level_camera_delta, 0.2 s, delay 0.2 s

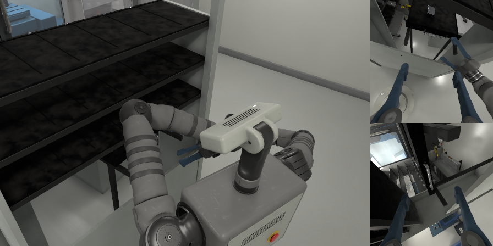R 14 977 1080, -96 29 0, 29 94 -18, 124. L 85 866 895, -44 75 49, 60 -16 78, 124. Camera 1925, 4 62 78, 100 -6 0

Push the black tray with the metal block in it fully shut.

R504499501500499500501 L500500500500500500500
